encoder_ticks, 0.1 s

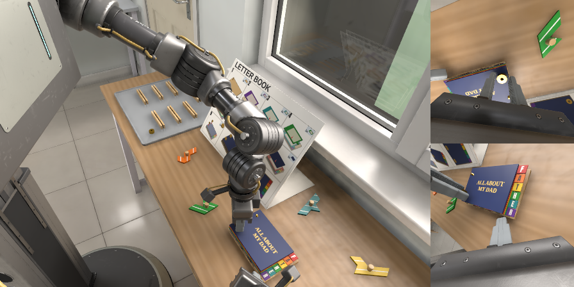R joints 55 30 -91 66 -34 17 -115, 543 -133 22, 6 69 -72, 83 -43 -35, 0. L joints 60 -3 -83 55 -78 -29 143, 511 7 47, 0 -1 -100, 0 100 -1, 29. Torso joints 836. Base. Camera 454 -448 730, -1 75 -67, 100 1 0
2670,2391,1007,2799,1662,2242,742,0,2736,2014,1104,2672,1160,1723,3676,29,836,0,0,2048

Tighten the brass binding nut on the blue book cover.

2670,2391,1007,2799,1662,2242,742,0,2738,2015,1097,2676,1162,1729,3646,29,836,0,0,2048
